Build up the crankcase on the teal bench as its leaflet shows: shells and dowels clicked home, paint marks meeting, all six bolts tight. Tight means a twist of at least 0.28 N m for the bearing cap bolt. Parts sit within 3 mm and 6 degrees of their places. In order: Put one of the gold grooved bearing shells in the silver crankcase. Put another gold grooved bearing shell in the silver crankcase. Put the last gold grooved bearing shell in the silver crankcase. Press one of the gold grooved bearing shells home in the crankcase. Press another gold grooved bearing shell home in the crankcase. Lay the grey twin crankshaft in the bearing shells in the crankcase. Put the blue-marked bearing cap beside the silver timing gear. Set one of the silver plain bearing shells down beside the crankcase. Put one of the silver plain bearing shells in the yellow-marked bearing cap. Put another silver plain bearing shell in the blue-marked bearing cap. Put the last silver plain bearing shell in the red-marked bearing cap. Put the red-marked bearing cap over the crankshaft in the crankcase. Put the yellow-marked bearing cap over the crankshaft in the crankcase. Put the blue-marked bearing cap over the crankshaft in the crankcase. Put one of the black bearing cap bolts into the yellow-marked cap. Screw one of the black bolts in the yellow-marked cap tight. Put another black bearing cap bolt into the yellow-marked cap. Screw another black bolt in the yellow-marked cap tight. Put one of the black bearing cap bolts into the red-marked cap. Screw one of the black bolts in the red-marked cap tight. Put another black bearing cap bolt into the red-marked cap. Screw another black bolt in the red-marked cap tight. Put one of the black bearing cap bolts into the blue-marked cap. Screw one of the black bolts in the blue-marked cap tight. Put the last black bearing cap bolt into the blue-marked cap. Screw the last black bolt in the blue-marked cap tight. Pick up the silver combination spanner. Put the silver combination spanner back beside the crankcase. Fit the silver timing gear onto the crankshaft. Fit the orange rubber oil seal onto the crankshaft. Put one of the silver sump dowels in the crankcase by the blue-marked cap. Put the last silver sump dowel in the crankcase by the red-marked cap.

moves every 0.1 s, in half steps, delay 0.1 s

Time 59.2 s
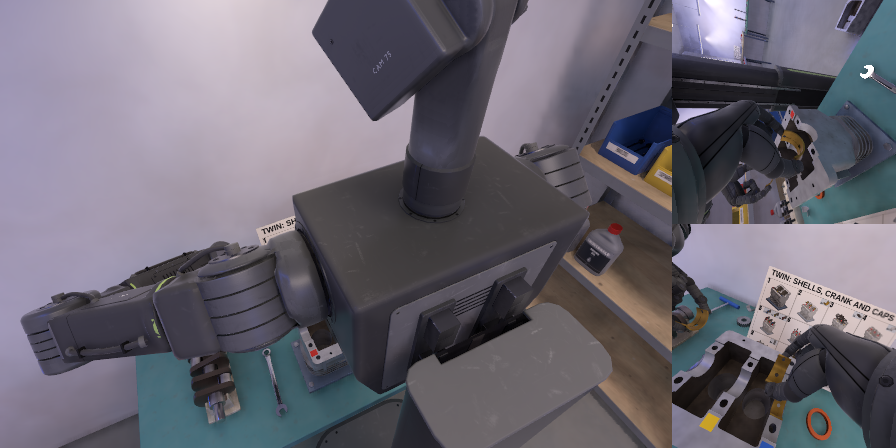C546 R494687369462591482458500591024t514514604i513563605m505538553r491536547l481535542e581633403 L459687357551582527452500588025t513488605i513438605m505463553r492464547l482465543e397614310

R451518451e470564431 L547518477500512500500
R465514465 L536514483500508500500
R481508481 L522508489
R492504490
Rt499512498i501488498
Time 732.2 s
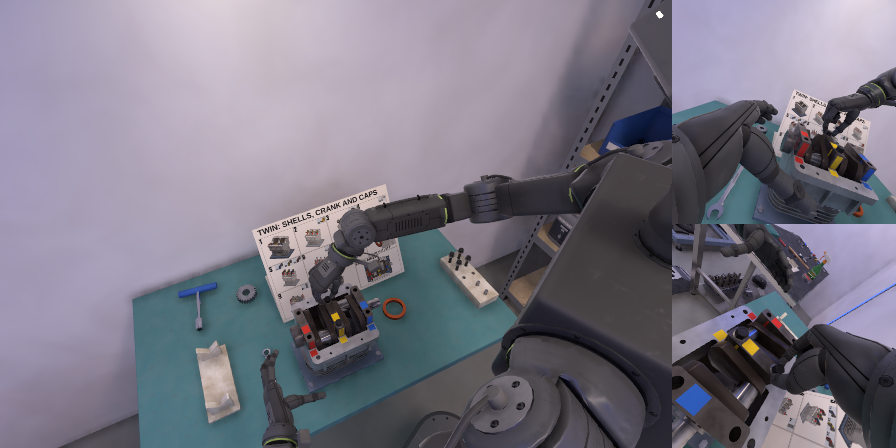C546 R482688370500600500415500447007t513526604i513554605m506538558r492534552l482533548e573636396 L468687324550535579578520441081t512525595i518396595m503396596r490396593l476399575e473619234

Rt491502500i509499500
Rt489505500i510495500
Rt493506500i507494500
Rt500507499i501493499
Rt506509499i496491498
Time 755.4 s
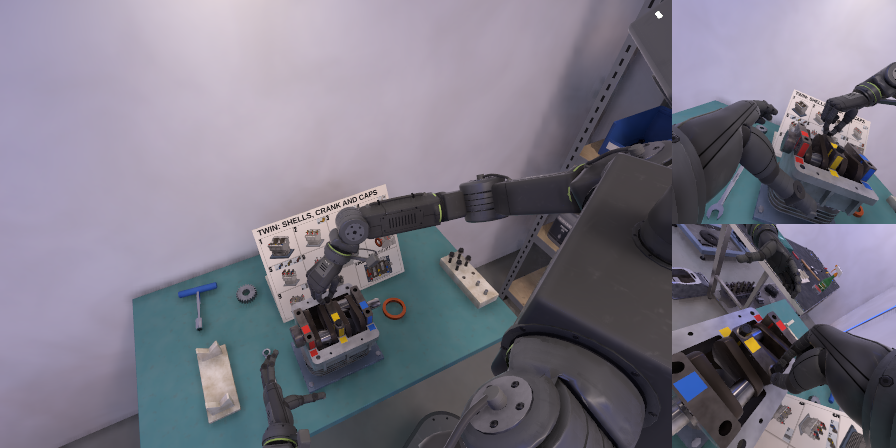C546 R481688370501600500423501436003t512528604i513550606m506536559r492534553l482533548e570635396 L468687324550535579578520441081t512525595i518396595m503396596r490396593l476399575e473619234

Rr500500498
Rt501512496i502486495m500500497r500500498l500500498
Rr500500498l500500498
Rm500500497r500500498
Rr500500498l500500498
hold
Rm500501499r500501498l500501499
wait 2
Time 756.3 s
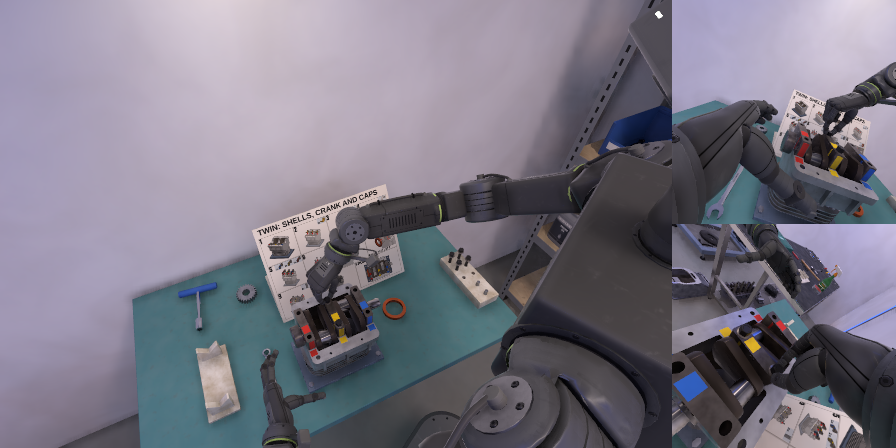C546 R481688370501600500423500436003t512528604i513551606m506537553r492535548l482534543e570635396 L468687324550535579578520441081t512525595i518396595m503396596r490396593l476399575e472619234

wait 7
R504498500500502500500
R504498500500510500500
R504498500500518500500
R504498500500524500500
R504498500500526500500
R504498500500528502500
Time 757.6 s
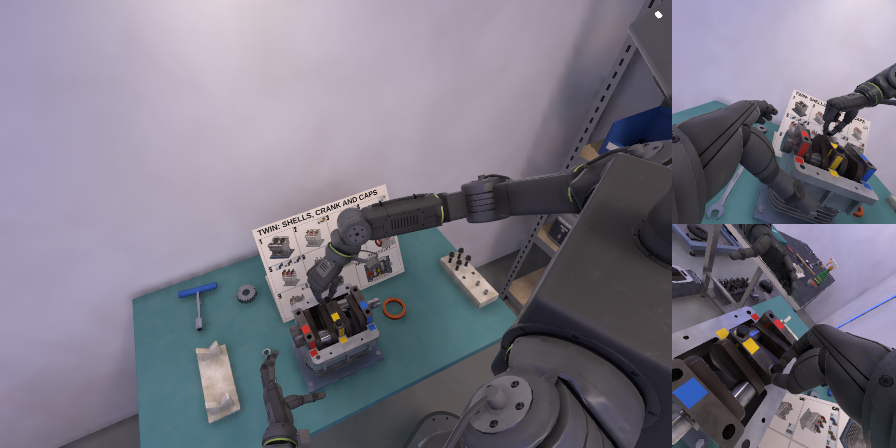C546 R481688370501600500418501443003t512528604i513550606m506538553r492535547l482534543e572635396 L468687324550535579578520441081t512525595i518396595m503396596r490396593l476399575e472619234

R504498498500528502500
R504498500500528500500
R502498500500528500500t504512496r499501499l500501499
R502498500500528500500
R504498500500528500500
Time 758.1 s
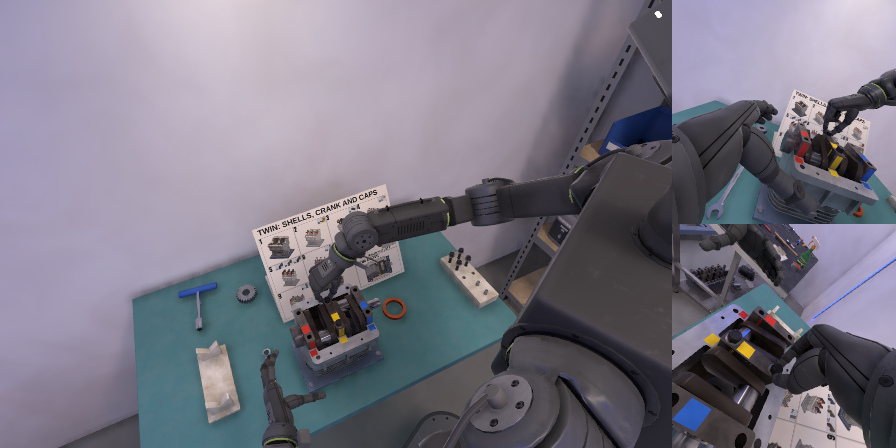C546 R481688370501600500408501460002t511529604i513549605m506538553r492535547l482535543e574637395 L468687324550535579578520441081t512525595i518396595m503396596r490396593l476399575e472618234

R504498498500530500500
R504498498500530500500
R504498500500530502500
R504498500500528502500
R504498500500528500500
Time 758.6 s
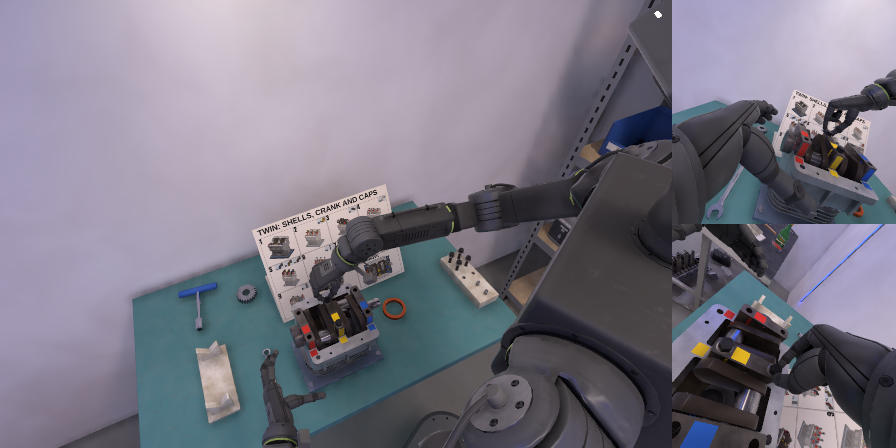C546 R481688370501600499402501480001t510529604i513548605m506538553r491535547l482535542e576640393 L468687324550535579578520441081t512525595i518396595m503396596r490396593l476399575e472618234

R504498498500528500500
R502498500500528500500t506511496i502489495r500501500
R502498500500528500500
R504498500500522500500
R504498496500516500500t504510497i502489496
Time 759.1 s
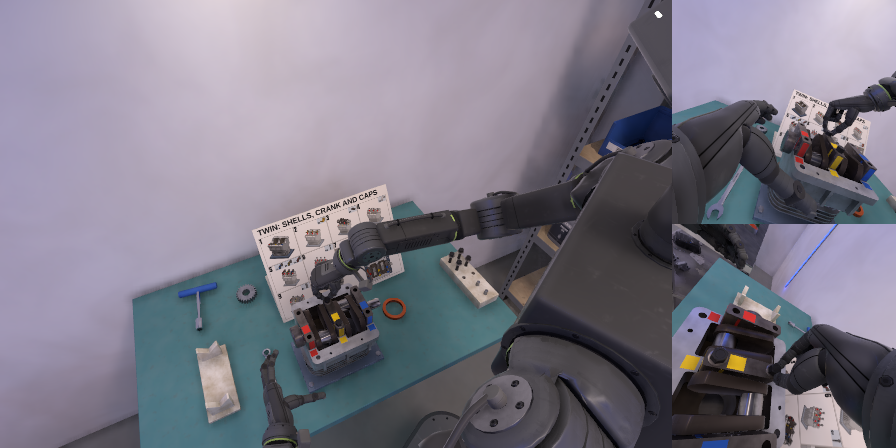C546 R481688371500600499400500500000t510531603i514547604m506538553r491536547l482535542e577643390 L468687324550535579578520441081t512525595i518396595m503396596r490396593l476399575e472619234

R504498496500512500500
R502498498502510500500
R502498498500510500500
R502498498500508500500
R502498496500508502500
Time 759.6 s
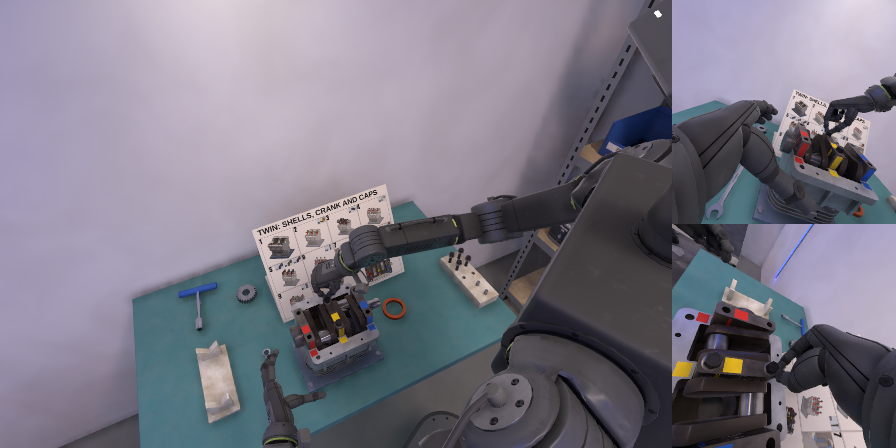C546 R481688372501600500400501509000t510534602i514544604m506538553r491536547l482535542e577644388 L468687325550536579578520441081t512525595i518396595m503396596r490396593l476399575e473618234

R502498498500508502500
R502498498500510500500
R504498498500516500500
R504498500500522500500
R502498500500524500500
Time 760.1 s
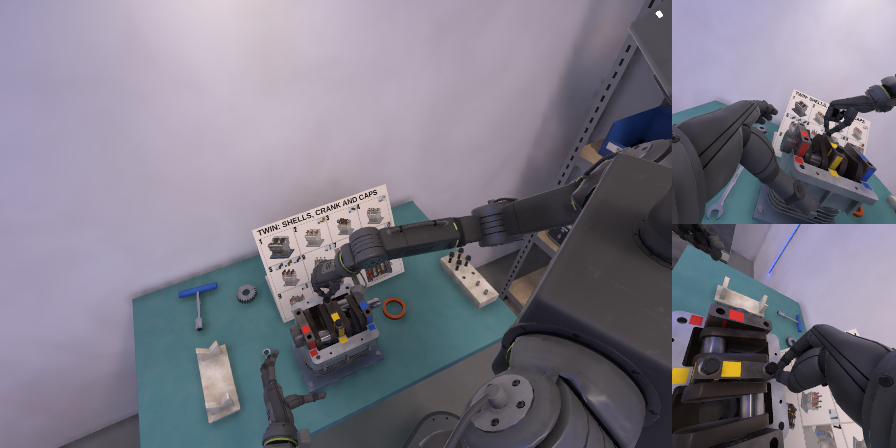C546 R481688372500600500401500517000t511535602i514543603m506538553r491536547l482535542e577645386 L468687324550536579578520441081t512525595i518396595m503396596r490396593l476399575e473619234

R502498500500518500500
Rt503507498i501493497
hold
Rt502499502i499507502m499499509r500498509l501497508
hold
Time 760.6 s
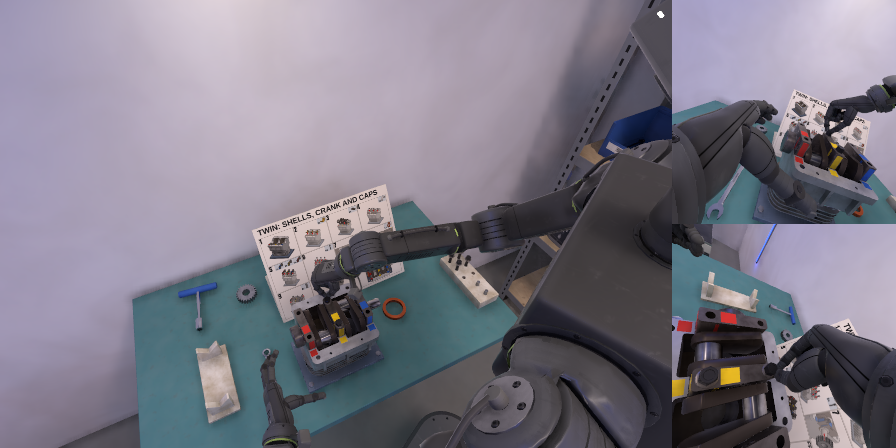C546 R481688372500600499404500528000t511535602i514543603m506538553r491536547l482535542e577647384 L468687324550535579578520441081t512525595i518396595m503396596r490396593l476399575e473619234

Rm500500505r500499504l500499504
Rt503488501i499508501m500500502r500500502l500500501
Rt503485500i499507500m500500501l500500501
Rt503485500
Rt502490499
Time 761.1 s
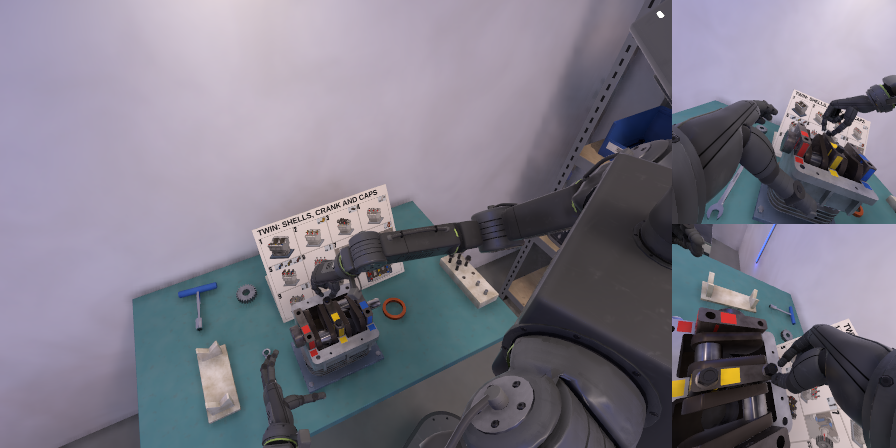C546 R481688372500600499404500528007t512525605i513553605m505536562r491534555l482533549e577647384 L468687324550535579578520441081t512525595i518396595m503396596r490396593l476399575e472619234

Rt499500500
Rt499504500
hold
Rt500503500
hold
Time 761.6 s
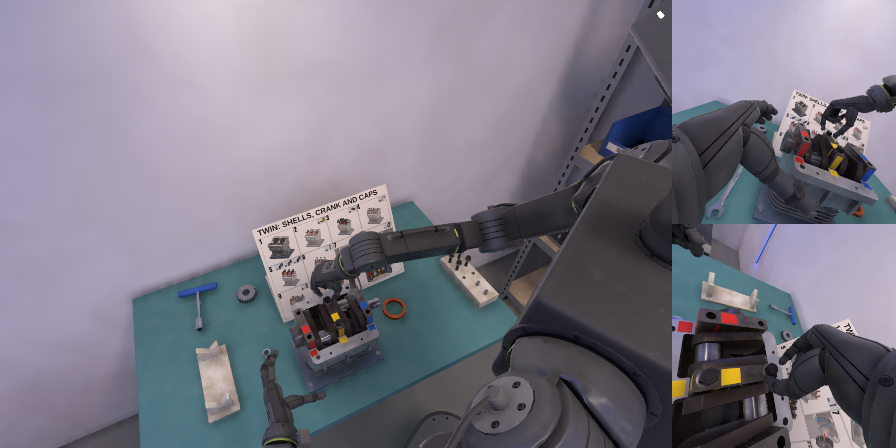C546 R481688372500600499404500528012t513521604i513556605m505537562r491534555l482532550e577647384 L468687324550535579578520441081t512525595i518396595m503396596r490396593l476399575e472619234

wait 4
R504498500500496500500
R506498500500478500500
R510498498500460500500
R512498498500446500500
R512498500498442500500
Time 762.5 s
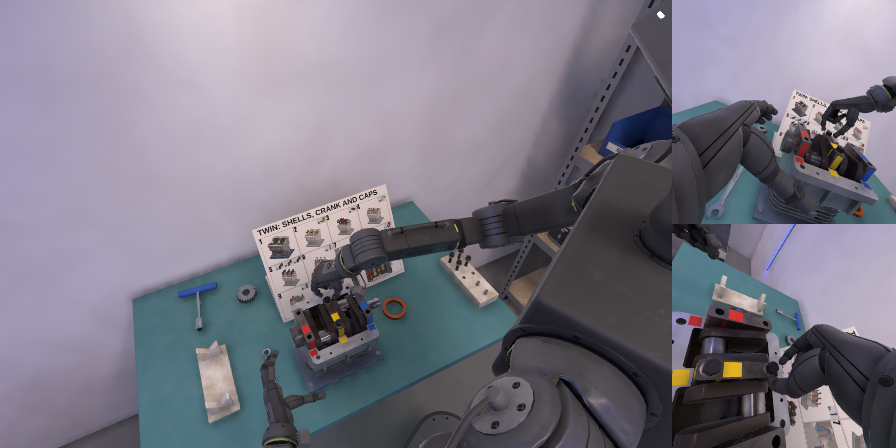C546 R482688371501600500401501515011t513522604i513556605m505537562r491534555l482532550e578646386 L468687324550535579578520441081t512525595i518396595m503396596r490396593l476399575e472619234

R512498500498440500500
R510498500498440500500
R508498500500438502500
R506498500500438502500
R506498500498438500500
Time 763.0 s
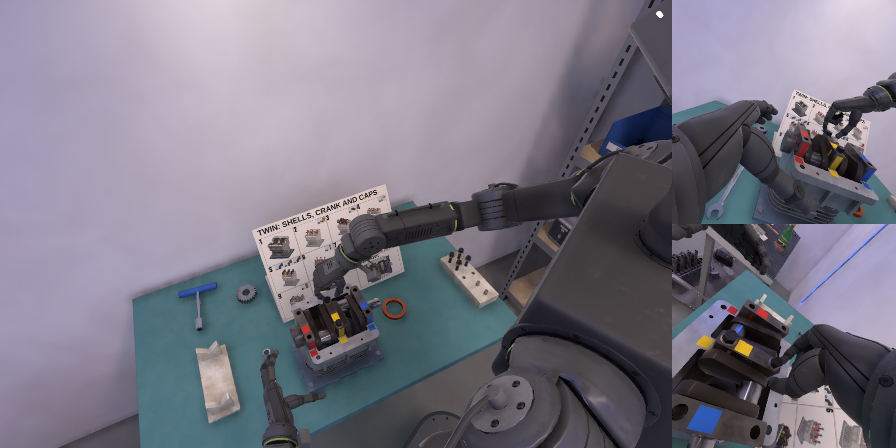C546 R483688371501600500404501472012t513522604i512558605m505537562r491534555l482532550e578640394 L468687324550535579578520441081t512525595i518396595m503396596r490396593l476399575e472619234

R506498500498440500500
R508498500498440500500i501497500
R506498498500444500500i501495500
R506496498500460500500
R506498496i502492499
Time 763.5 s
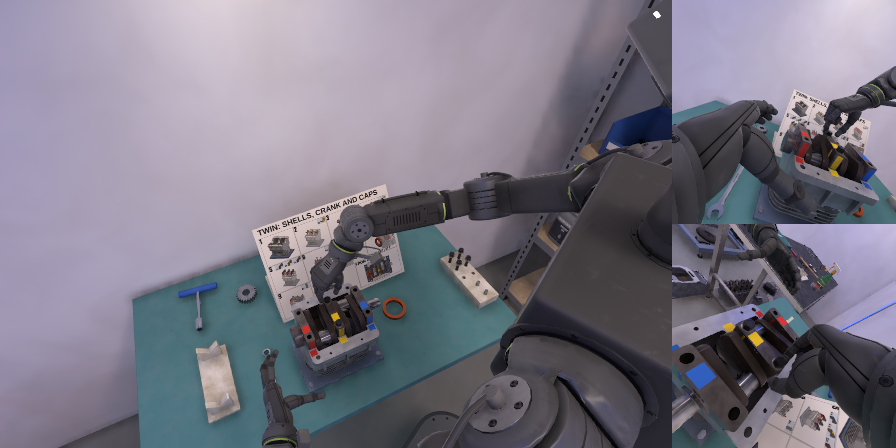C546 R483688372501600500424501435014t513522604i512561606m505537562r491534555l482532550e573635397 L468687324550535579578519441081t512525595i518396595m503396596r490396593l476399575e473618234

R508498496i502491498
R510498496i502490498
Ri502489498
R508500500
R506500502i501489497
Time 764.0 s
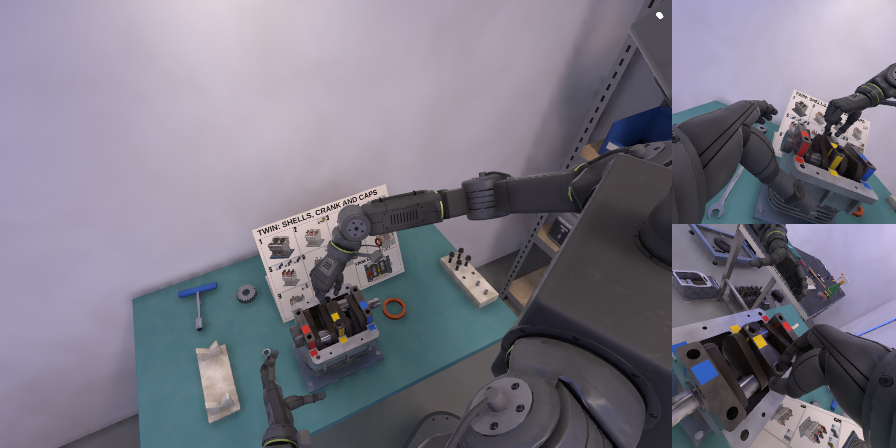C546 R484688370501600500428500431013t513522604i513559606m505537562r491534555l482532550e572634397 L468687324550535579578520441081t512525595i518396595m503396596r490396593l476399575e473618233

hold
R506500504500500500500i501489497
hold
hold
Ri501491498
Rt500504500i500498499
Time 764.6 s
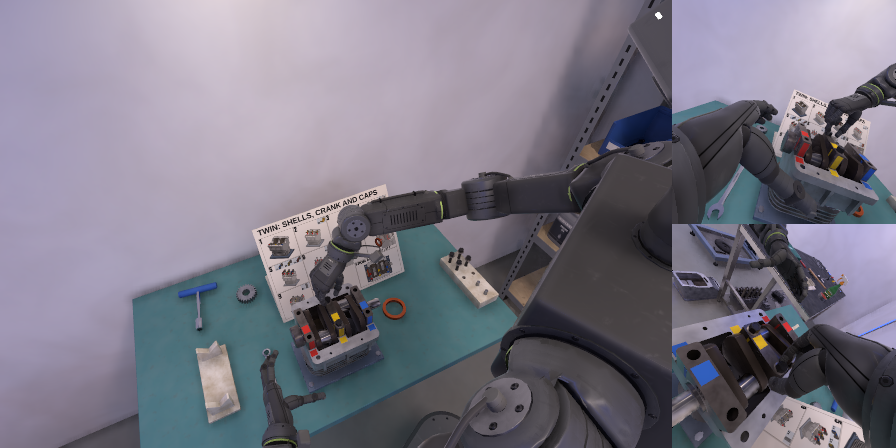C546 R484688370500600500428500430012t513522604i513558605m505537562r491534555l482532550e572634397 L468687324550535579578520441081t512525595i518396595m503396596r490396593l476399575e473619234

R504500504i500499500
R504500502t500504500i500499500
Rt500503500i500499500
R502498500t500503500
Rt500503500
Rt500503500
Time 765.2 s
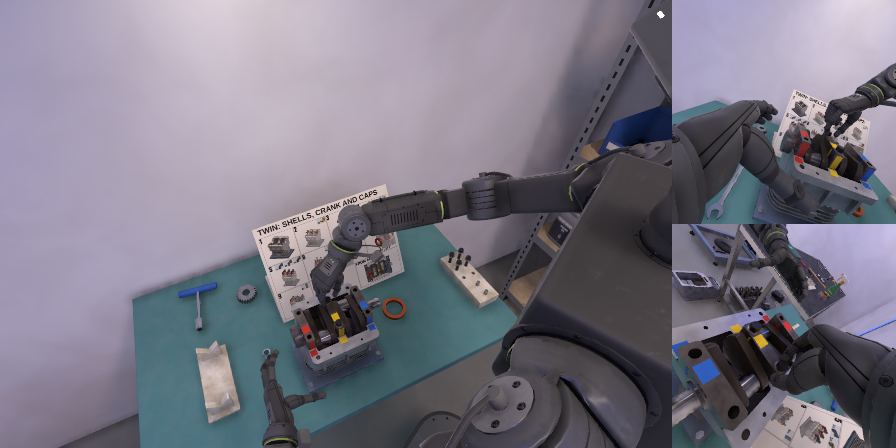C546 R484688370501600500428500430009t513527604i513561606m505537562r491534555l482532550e572634397 L468687324550535579578520441081t512525595i518396595m503396596r490396593l476399575e472619234

Rt500503500
Rt500503500
Rt500503500
Rt499503500
Rt499503500
